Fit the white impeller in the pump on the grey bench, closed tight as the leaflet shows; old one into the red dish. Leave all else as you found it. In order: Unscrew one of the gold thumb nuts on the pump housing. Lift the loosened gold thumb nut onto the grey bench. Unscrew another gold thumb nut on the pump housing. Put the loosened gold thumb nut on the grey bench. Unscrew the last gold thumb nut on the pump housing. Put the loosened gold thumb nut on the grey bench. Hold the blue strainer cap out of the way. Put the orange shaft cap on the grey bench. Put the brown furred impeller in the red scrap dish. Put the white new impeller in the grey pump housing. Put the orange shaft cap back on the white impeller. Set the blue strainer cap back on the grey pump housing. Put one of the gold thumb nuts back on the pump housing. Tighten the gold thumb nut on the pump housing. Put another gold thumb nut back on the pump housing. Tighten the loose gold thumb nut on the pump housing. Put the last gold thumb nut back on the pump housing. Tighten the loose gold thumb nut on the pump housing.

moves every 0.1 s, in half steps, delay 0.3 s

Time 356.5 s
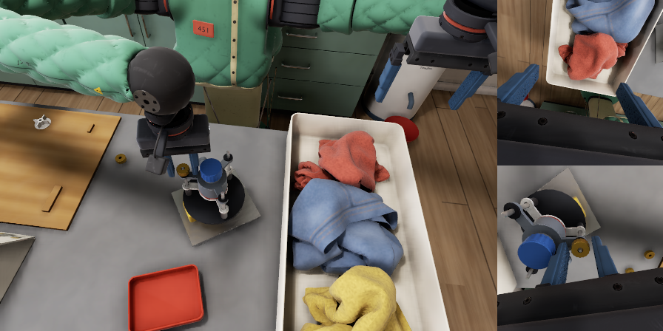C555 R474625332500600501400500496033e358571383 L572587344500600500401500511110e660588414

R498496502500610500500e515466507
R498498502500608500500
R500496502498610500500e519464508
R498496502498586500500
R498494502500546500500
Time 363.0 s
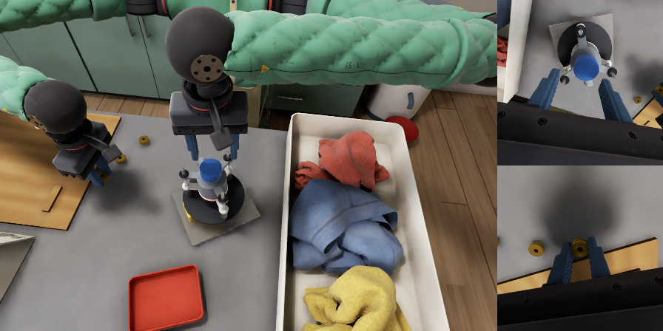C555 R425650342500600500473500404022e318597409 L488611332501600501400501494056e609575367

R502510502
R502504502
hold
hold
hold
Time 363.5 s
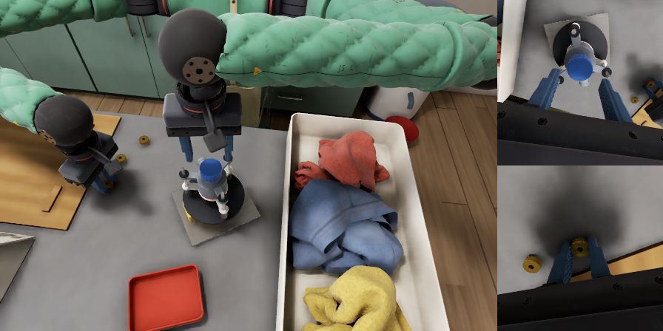C555 R425657342500600500466500406022e318601409 L487612331500600500400500494056e607575366

hold
L504496502
L504496504
L504496504
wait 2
L500512498
L500528496
L500542498
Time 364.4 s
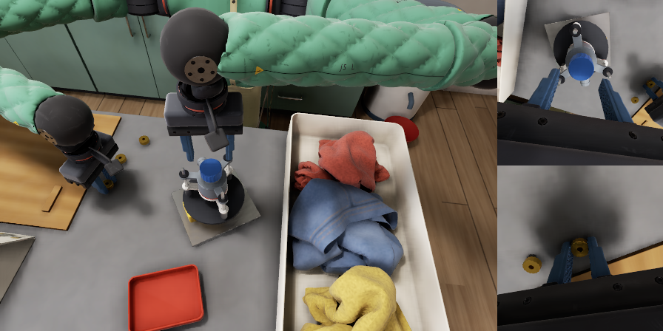C555 R425657342500600500467500406022e318601409 L487612332500600500400500494056e607575366

L502544500
L502538500
L502524500
L502510502
hold
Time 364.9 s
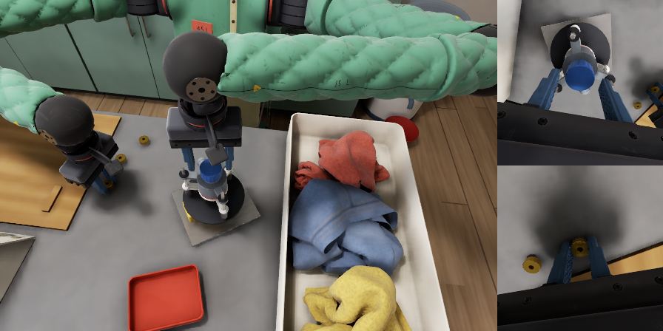C555 R425657342500600500467500406022e318601409 L487619331500600500400500494056e608579365

hold
L500496502500500500460
L500496502500500500460
L502498502500500500460
L502498502500500500460
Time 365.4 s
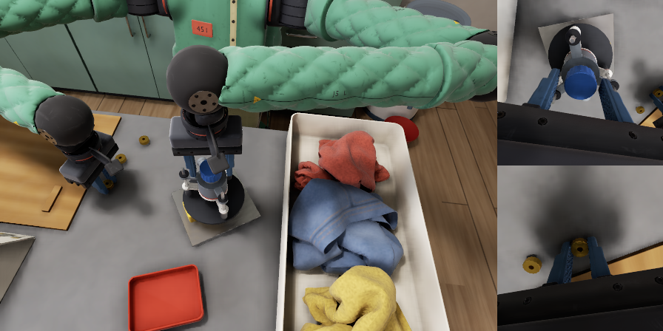C555 R425657342500600500467500406022e318601409 L487623331500600500400500494056e608581364

L502498502500500500490
L502498502500500500490
L502498502500500500490
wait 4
R502500502500500500515 L502490502
R502500502500500500512 L502482502
L502470502
L502464502e494484501
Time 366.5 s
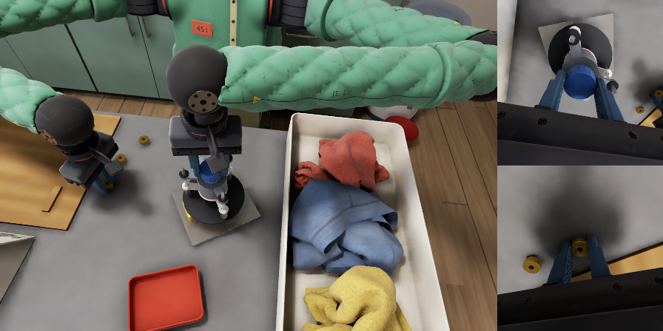C555 R425657342500600500467500406022e318601409 L487623331500600501400500494040e608581364

L502458502e492484501
R502494502 L502458502e490486499
R500488502 L502460502
R500482500 L502460502
R502476500 L502462502
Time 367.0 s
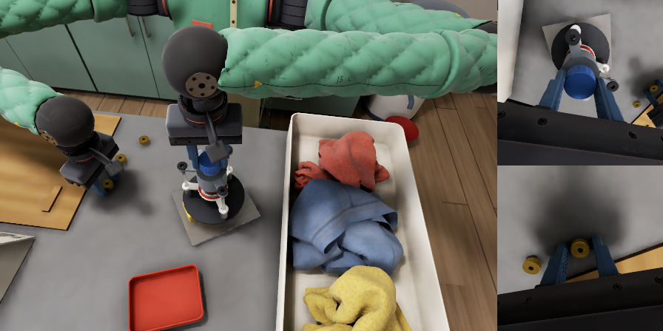C555 R425657342500600500467500406034e318601409 L487615331500600501400500494040e607577365

R504468500500500502494 L502460500
R508456501e511482489 L510458501
R516446499e515474485 L522458502
R537430495e529468470 L552468503
R559418491e544466454 L580482501
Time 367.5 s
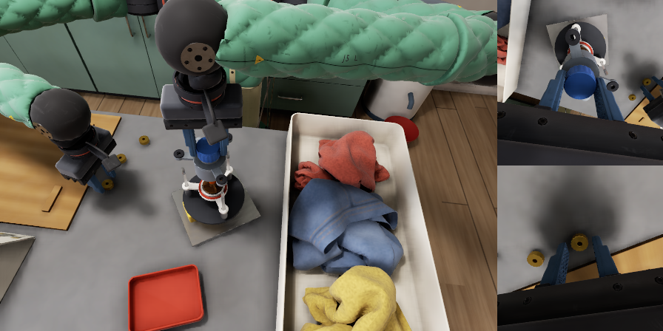C555 R425652342499600500467500406034e318599409 L487606331500600501400500494040e606574366

R578410487500500500500e557458445 L600492501
R584408486e566456442 L604496502
R584406486e569452444 L604496501
R584410486e573450446 L604496501
R590420484 L604498501
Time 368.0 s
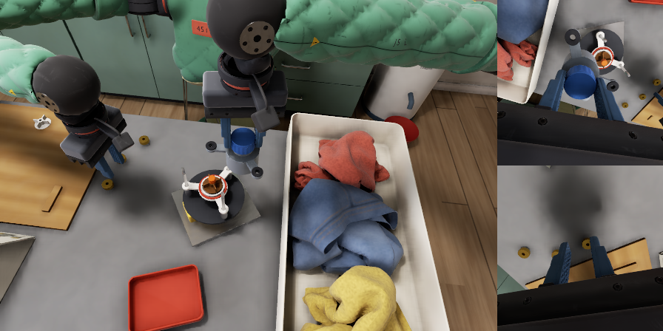C555 R438633340500600500467500406028e326589402 L505601331500600500400500494040e618574373

R602432483 L606496502e566524550
R608460482 L602498501
R612480480e600484437 L600496501
R608494482e598490443 L600498501
R592496484e585494453 L594496503
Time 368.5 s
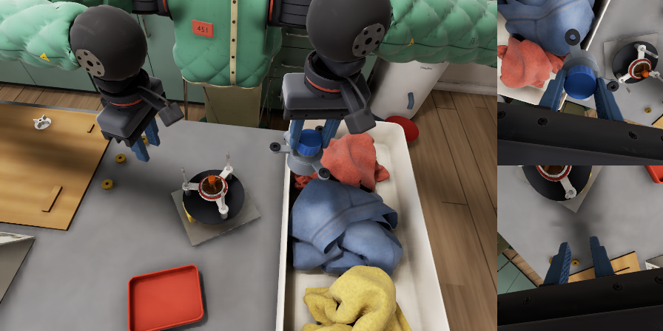C555 R462613336499600500466500406028e346576389 L532601331500600500400500494040e637580387

R565498490 L582494503
R543496494 L566494502
R518498498 L546496502
L532496503
R498498502 L516496503
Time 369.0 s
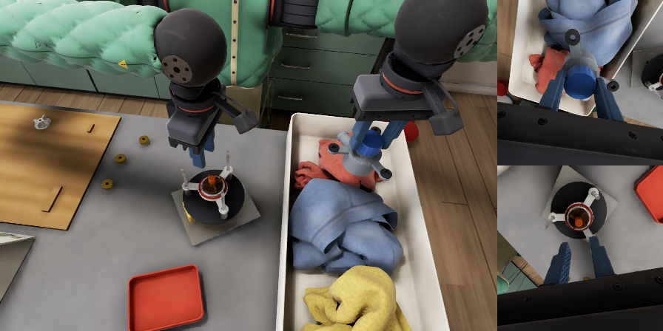C555 R486612331499600500466500406028e368571377 L556601331500600501400500494040e651586401

hold
hold
L498496502
hold
hold
L496496502
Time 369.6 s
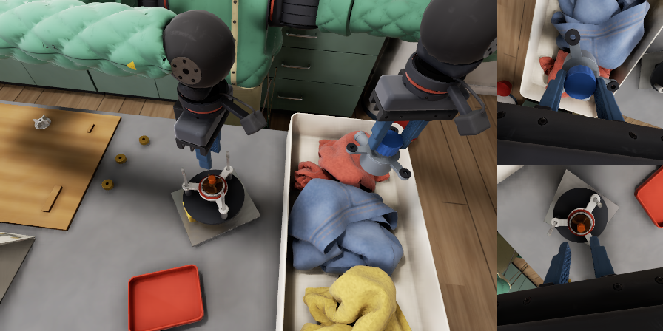C555 R488612331499600500467500406028e370571376 L563601332500600501400500494040e655589405

R496496504 L492494503
hold
hold
hold
hold
R500512502
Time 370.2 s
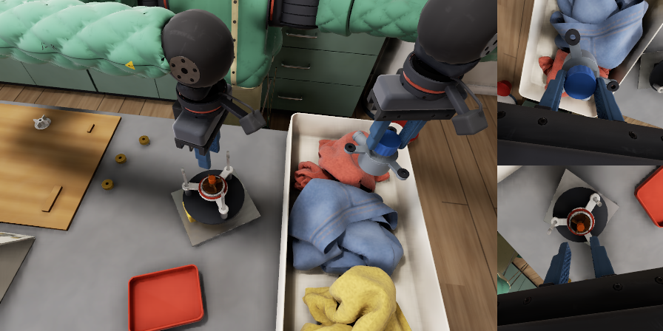C555 R487612331499600500467500406028e370571376 L562601332500600501400500494040e655588405

R498530500 L498496502
R498550500
R498558500e501532488
R498558502
R498550502
R498536504
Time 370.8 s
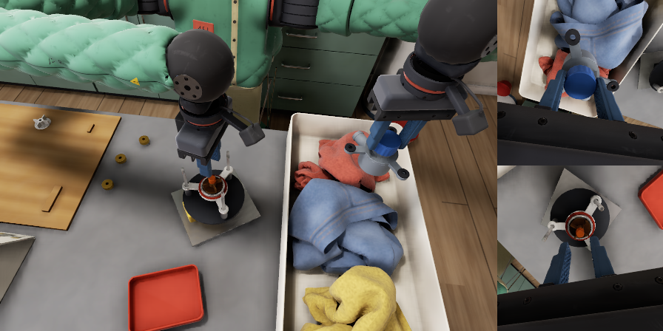C555 R487620331499600500467500406028e370575375 L562601331500600501400500494040e654588405

R498522504
R500510502
R500502502
hold
R498496502500500500472
